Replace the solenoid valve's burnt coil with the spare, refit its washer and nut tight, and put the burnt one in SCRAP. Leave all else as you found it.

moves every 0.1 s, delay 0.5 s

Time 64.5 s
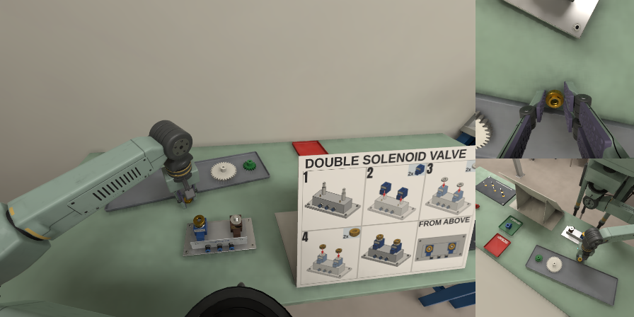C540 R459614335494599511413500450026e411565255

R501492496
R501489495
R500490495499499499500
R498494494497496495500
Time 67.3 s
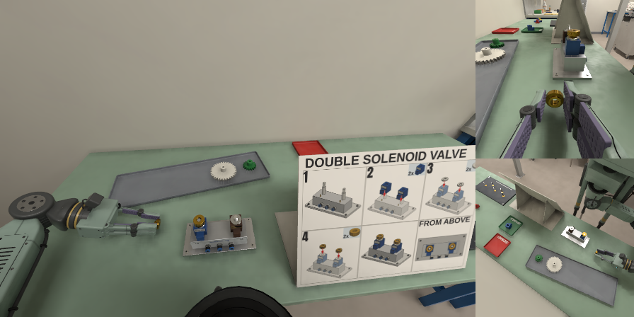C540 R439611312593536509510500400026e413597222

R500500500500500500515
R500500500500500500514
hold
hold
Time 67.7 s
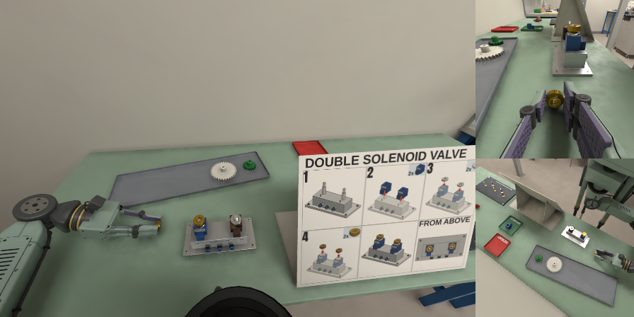C540 R439613312593536509510500400026e414598222

hold
hold
R499499500500500500506
R497496500
R494491499
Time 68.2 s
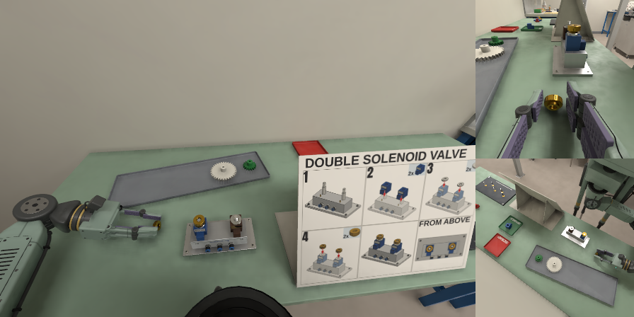C540 R439613312593536509510500400040e414598222

R491486499
R489484499
R490485499
R492489500
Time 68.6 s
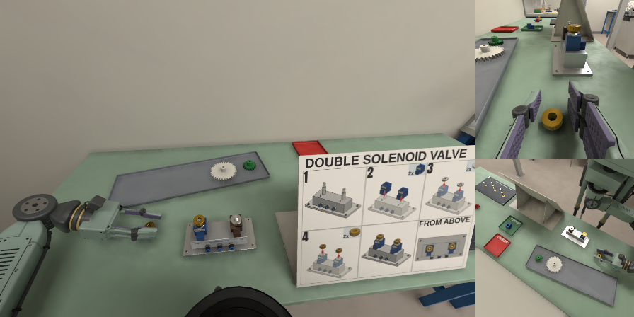C540 R439613312593536509510500400040e414598222

R496494500e500506504
Re503523505
Re504531509
Re505532511
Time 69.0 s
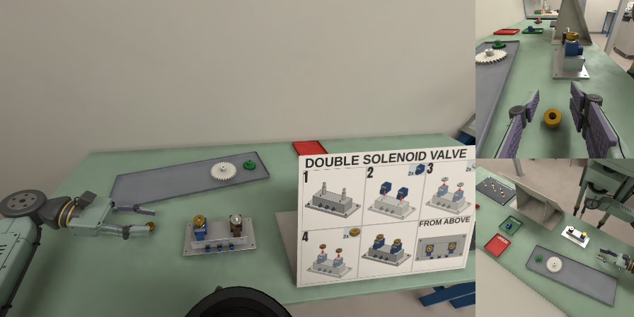C540 R435607311593536509510500400046e413594223

Re506531512
Re507530514
R501500500497497502504
R503500501493491505500e499487484
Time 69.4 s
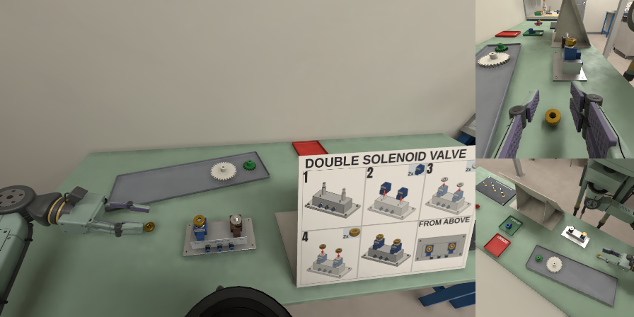C540 R433604311593536509510500400046e413602226

R505500501489485509500e498470469
R506500501484479513500
R507500501482475515500
R507501501481474516500
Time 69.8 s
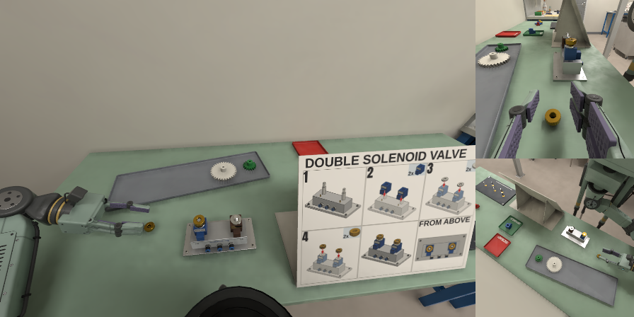C540 R433605311593536509510500401046e416612229

R508501501481474516500e504465475
R508500501481475516500e501478490
R507500501481474516500e500478495
R506500501481474516500
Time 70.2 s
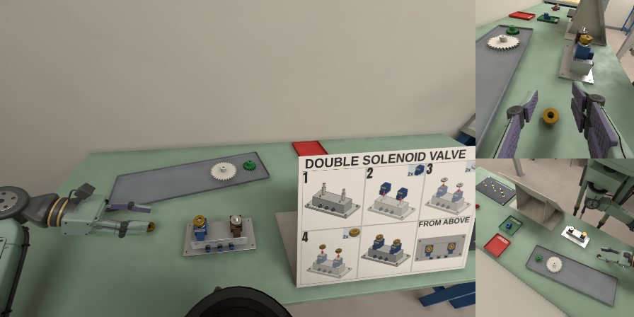C540 R435605312584550521531487406050e415603220

R506499500481474516500
R507500500481475515500
R508500500481474516500e502441518
R507499499481474516500e502448527
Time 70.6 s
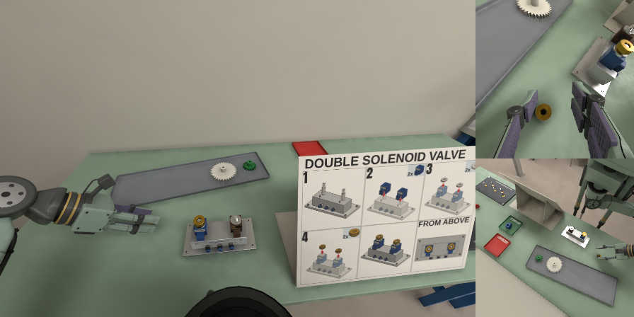C540 R439605312555578530571475435050e416587210

R507499499483477514500e504452532
R506499500487482511500e500472531
R503499499491488507500e497491523
R501499500496494503500
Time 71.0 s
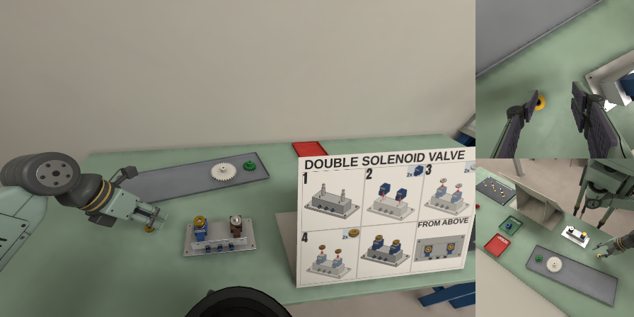C540 R442606313524595520595481474050e417564214

hold
hold
R502488500500501500492
R505474500
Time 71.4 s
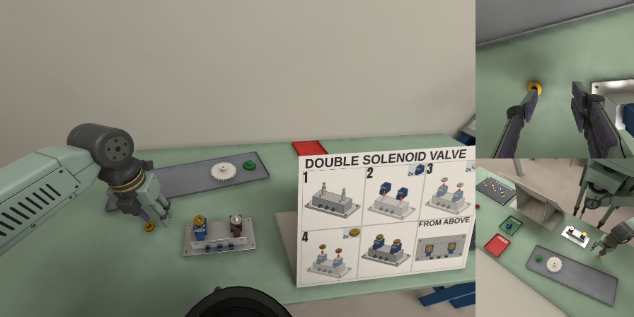C540 R444605312501600502600499507050e417550226

R517464499e500494506
R530461497e498497514
R543472496e499493519
R552485496500500499500e498496526
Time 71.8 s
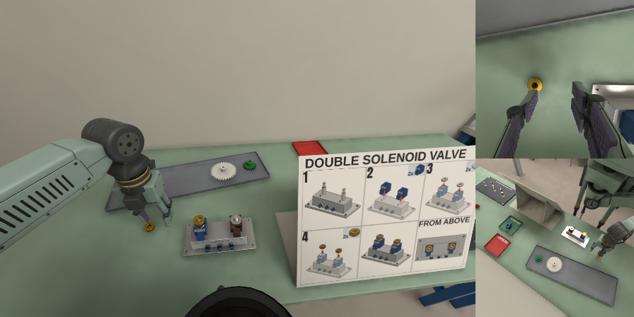C540 R445604312500600500599500510050e417549227

R557495495e498496531
R557500495e498498539
R558501495e499500548
R557502495e503499551
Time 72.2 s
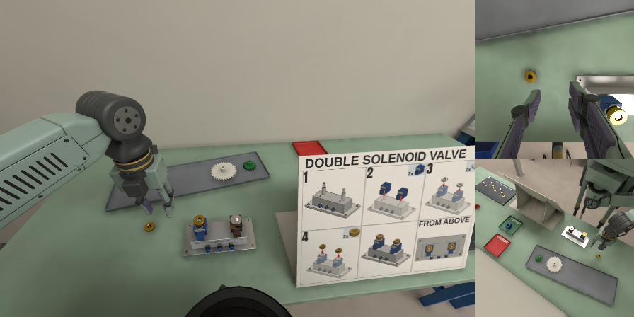C540 R454589311499600500600500510042e417545232

R550509495e504503551
R539517496e504505542
R523523498500501499500
R508525499
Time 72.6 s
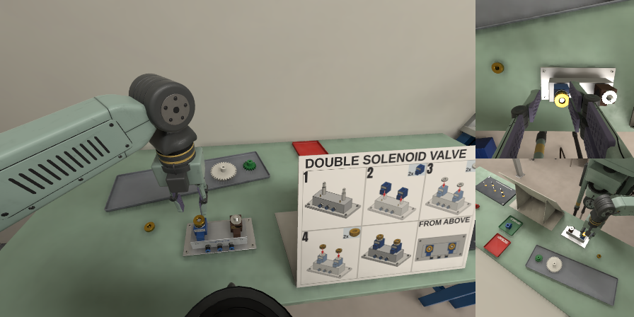C540 R478587309500600500600500510042e417544248

R501523499
R500517500
R500510500
hold
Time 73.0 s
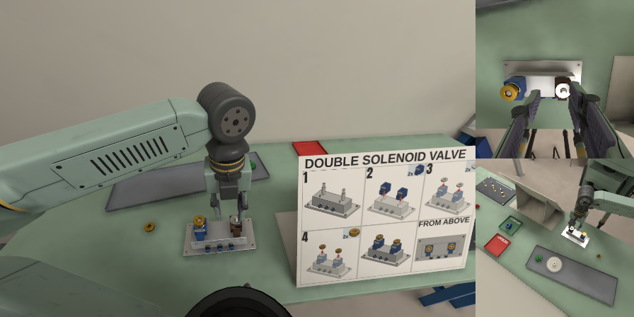C540 R497592308499600500600501510042e419544265

hold
R500499500500500500482
R500500501
hold
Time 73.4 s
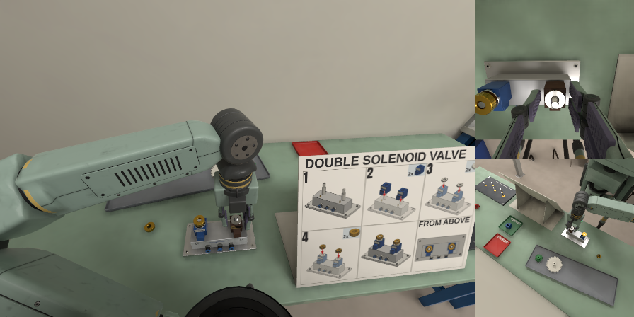C540 R498600307500600500600500509042e418547266

hold
hold
hold
hold
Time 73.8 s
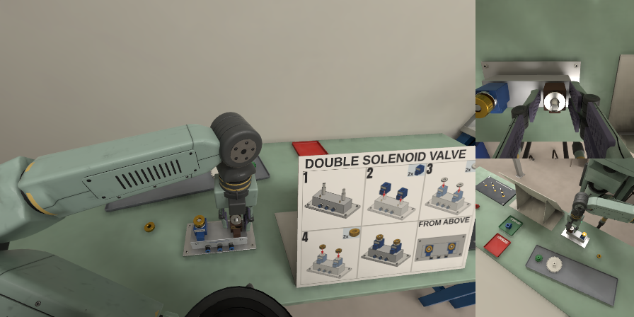C540 R498601307500600500600500509037e418547266

hold
R500493500
R500485500
R500480499
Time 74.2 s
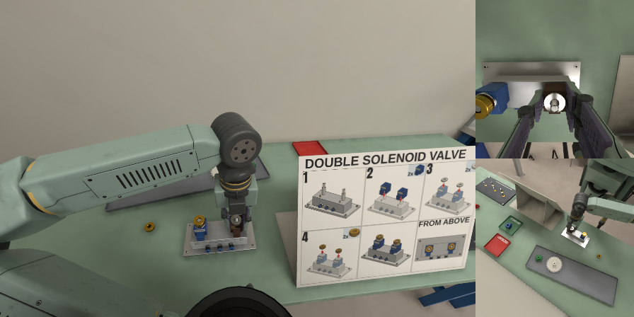C540 R498601308500600500600500509030e418547266

R500478500
R500477500
R498478500
R485483497
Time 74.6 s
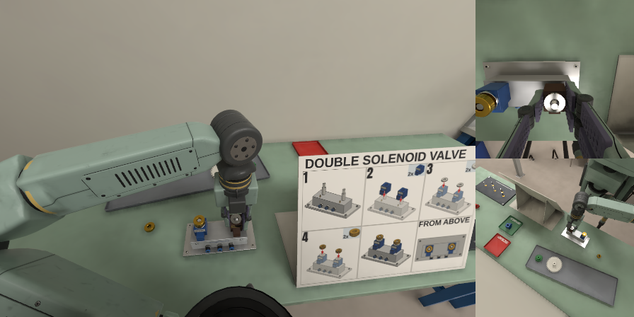C540 R498598308500600500600500509029e418546265

R472489495
R461493494
R457498494e489518461
R455500493e496505447
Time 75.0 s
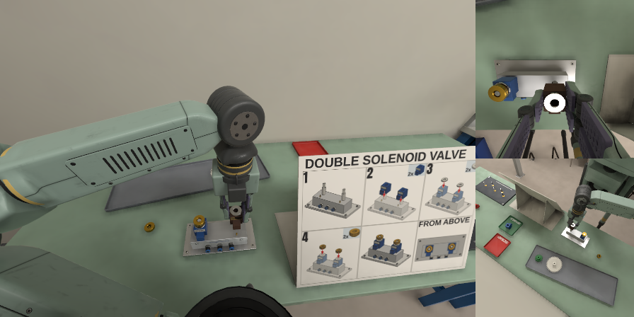C540 R497588307500600500600500509029e419543264

R455501493e502498445
R455506493e505498447
R457512493e504506457
R462521494e506506462
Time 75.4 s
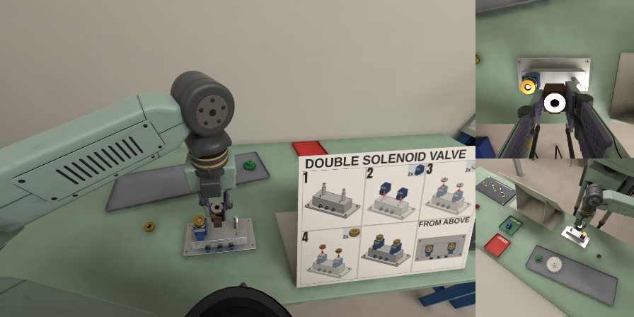C540 R485585305501600501600499509029e415549256

R468529495e504511469
R477537496e500518480
R486541498
R494538499
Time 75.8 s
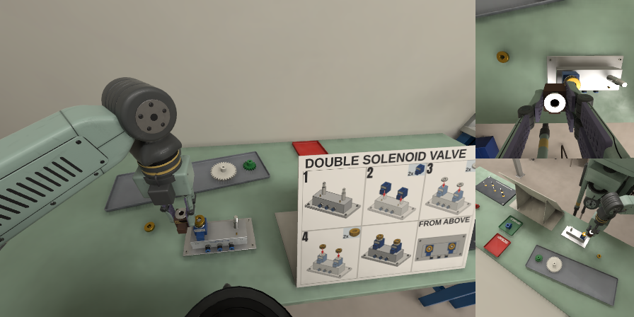C540 R463588302501600500600499509029e415552229

R498530500
R500519500
R500512500
R500505500
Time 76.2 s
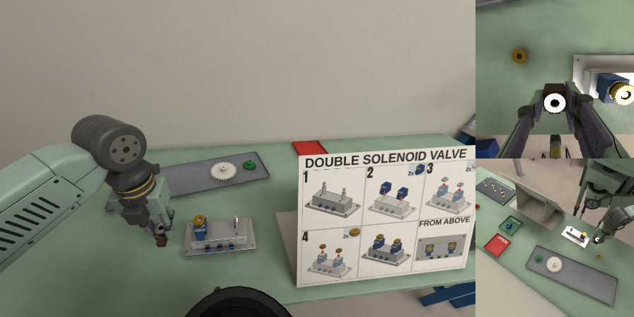C540 R453602300501600500600499509029e416559220

hold
hold
R500500500
hold
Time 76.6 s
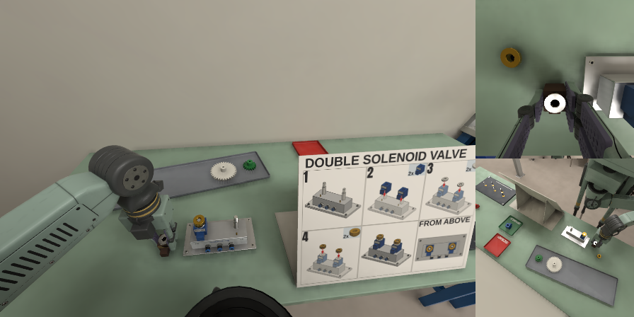C540 R452612300500600500600500509029e415563219

hold
hold
R500500500500500500515
R500500500500500500510
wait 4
R500496500
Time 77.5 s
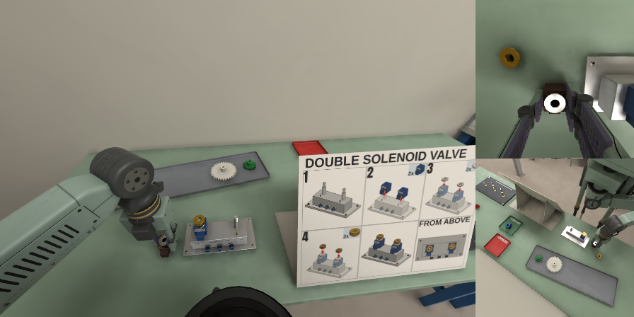C540 R452612300500600500600500509031e415563219

R500484500
R502470502
R507458505500499500500
R515454511
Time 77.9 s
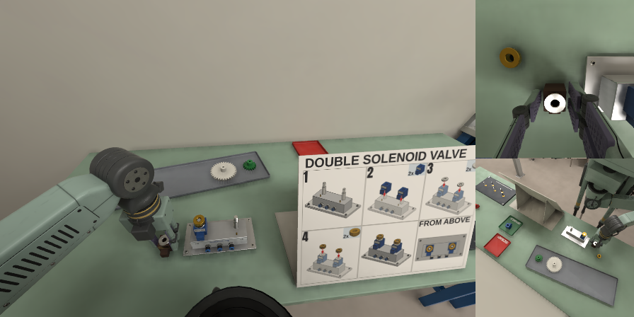C540 R452612300500600500600500509040e415563219

R526462520500499500500
R536474528499498500500
R542487534e500479559
R544496535500498500500e498495567
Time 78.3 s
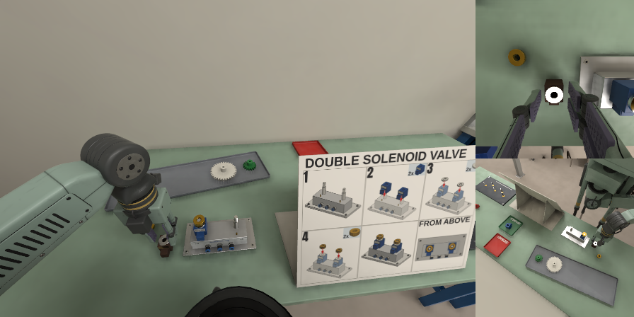C540 R453600301500600501600500509040e416557221

R546501535e501501569
R546501535501498499500e510494563
R546500536501498499500e514497564
R544500534501498500500e519498560
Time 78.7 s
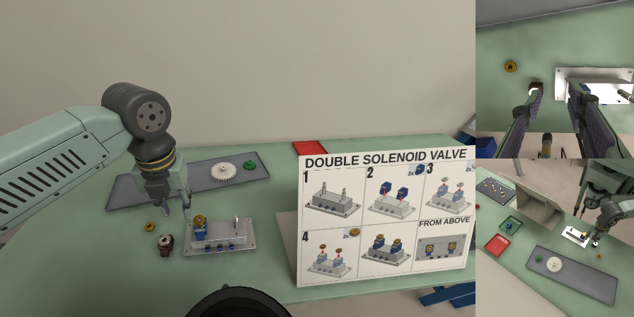C540 R467588312499600500599501512040e417544239

R545501534501498500500e523499558
R547500534501497499500e527503558
R548500532e531500553
R548501529501498500500e534500548
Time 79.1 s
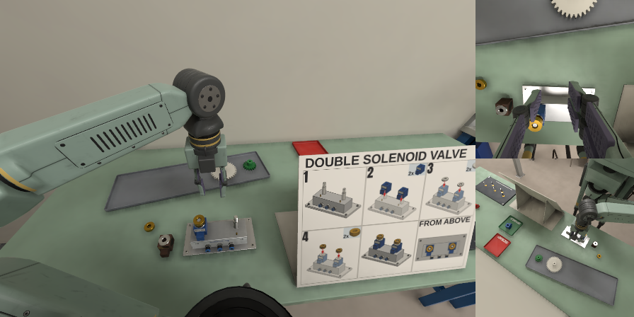C540 R487588327500600500599500514040e420543268

R550501526501498500500e537507548
R551501523501498499500e539505542
R553501520501497499500e542498535
R555500518
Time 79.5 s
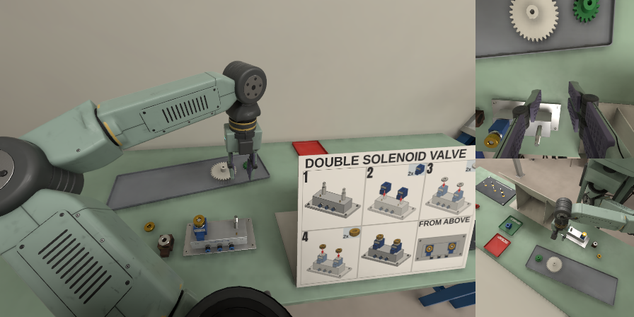C540 R507588341500600499598500517040e432542293

R555500516501498500500e548500530
R555500516501498500500e548510530
R554501515501498499500e549510526
R555501515501498499500e551504520
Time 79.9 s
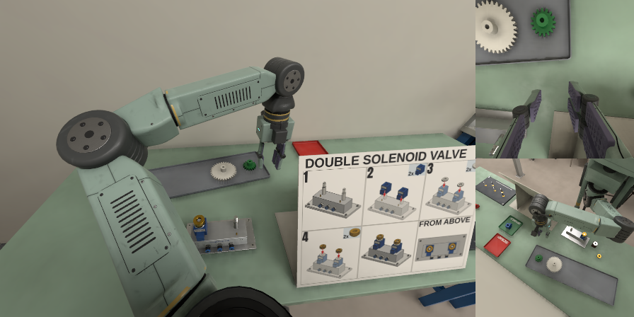C540 R529588351500600500598500521040e450543311

R555500515501498500500e554501515
R554500515501498500500
R554501514501498499500
R554506514501498499500
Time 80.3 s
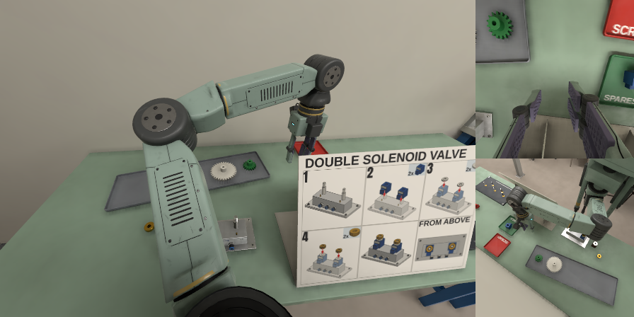C540 R552588358500600500597500524040e471545324

R548517514
R538527511
R521530507501499499500
R507524503
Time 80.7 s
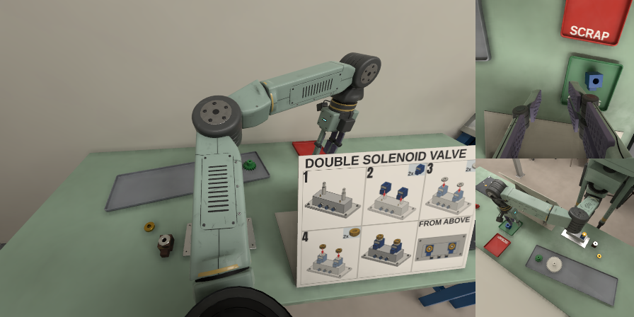C540 R573588363499600499596501526040e489545328

R500513502
hold
hold
R498510500500499500505
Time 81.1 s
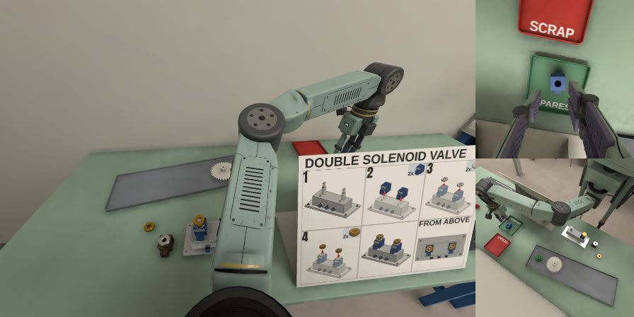C540 R592596368500600499596501528040e511550330

R498521499
R498526499500499500500
R499522500
R500512500
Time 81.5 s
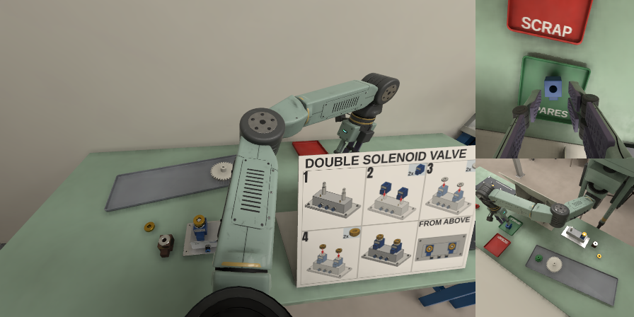C540 R593601368500600500596500528040e511553331

hold
hold
R500500501500500500480
hold
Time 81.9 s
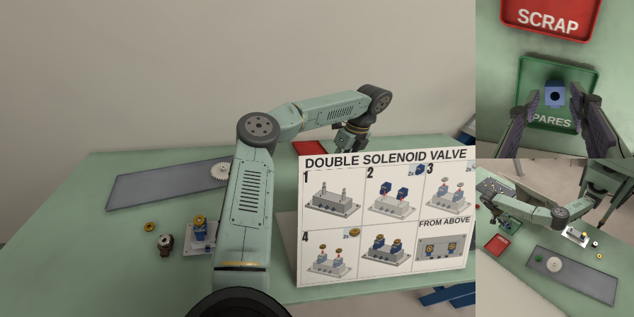C540 R592610368500600500595500530045e509557332

hold
hold
hold
hold
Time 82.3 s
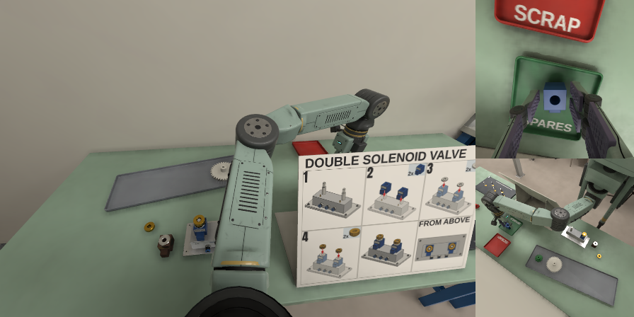C540 R592611368500600500595500530044e509557332

R500500500500500500494
hold
hold
hold
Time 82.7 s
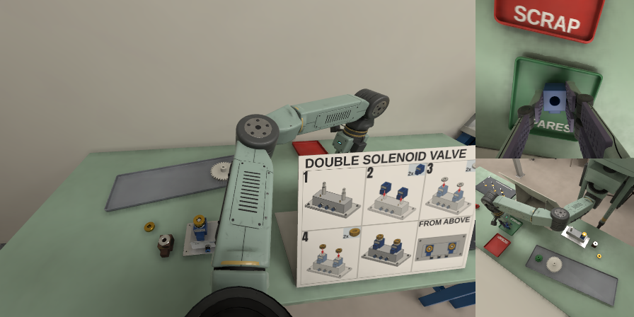C540 R592611368500600500595500530030e509557332

hold
R500494500
R499486499
R497470499
R493457498500501500500
R482453495500502500500
R471456493500502501500
R459468490500502501500
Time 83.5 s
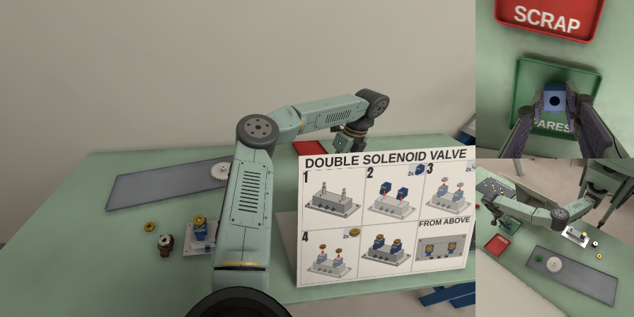C540 R592610368500600500595500530029e509557332

R451481487499502500500
R448492486499503500500
R446497486499503501500
R445500486499503501500e447502489
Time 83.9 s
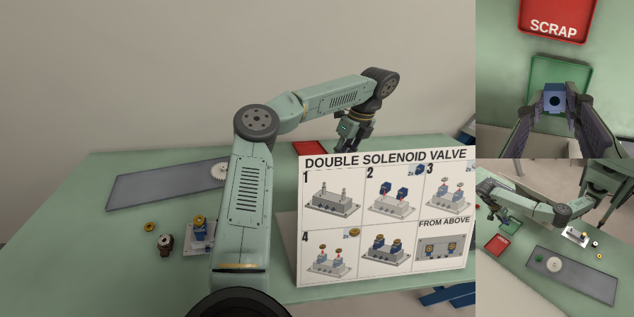C540 R587592367501600501596499528029e504547329

R445501486499503500500e448505486
R445501486499503500500e450505483
R446500486499503501500
R445500484499503501500
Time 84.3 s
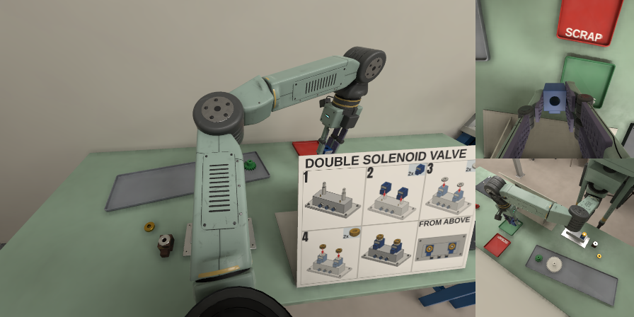C540 R566584361501600501597499524029e481542325

R446501482499503500500
R450501477499503500500
R453500470499503501500
R458500463499503501500
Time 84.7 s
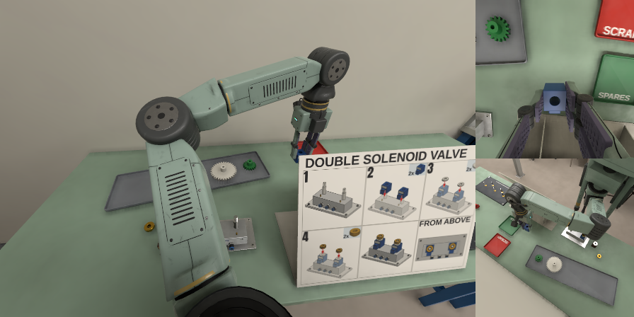C540 R546584356501600501598499521029e464544320

R464500458499503500500e466512467
R470501454499503500500e469510465
R474500450e473496455
R478500448498502501500e476493453
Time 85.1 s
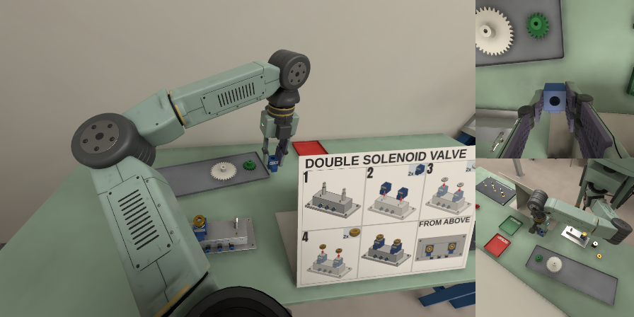C540 R520585346501600501599499516029e440547305

R481501450498502500500
R486505462
R491508475499501500500
R496506488
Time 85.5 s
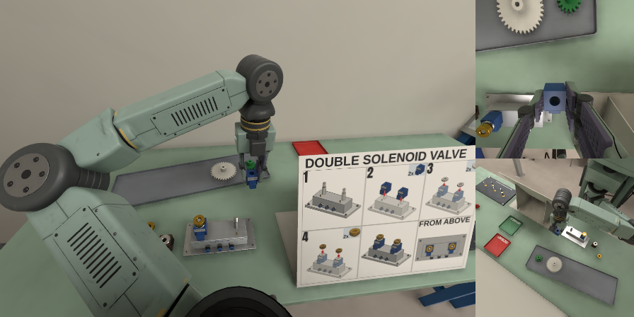C540 R506585328501600502599499512029e426549288

hold
hold
hold
R500501500
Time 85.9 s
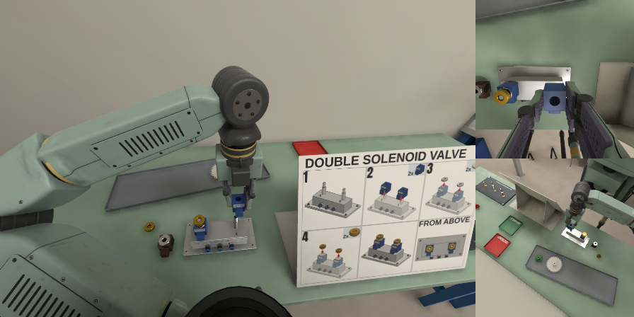C540 R499585311500600501600500510029e419551276

R500503500
R501504500
R501505500e499497495
R500505500e500493491
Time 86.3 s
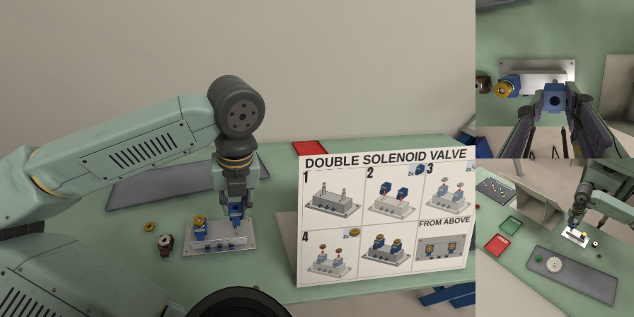C540 R498587308500600500600500509029e418552274

R499505500e500492490
R500505500e499495493
R500505500e499499497
R500505500e499501499
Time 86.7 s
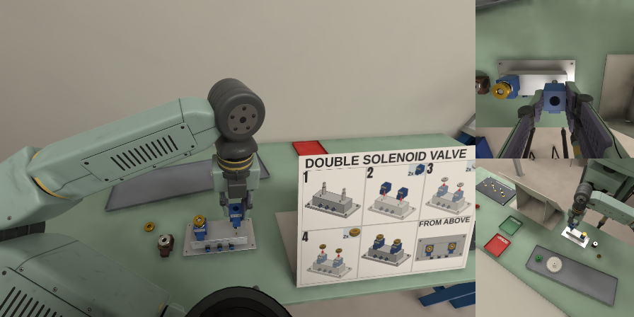C540 R498588308500600500600500509029e418552273

R500505500
R500505500
R500506500
R500505500
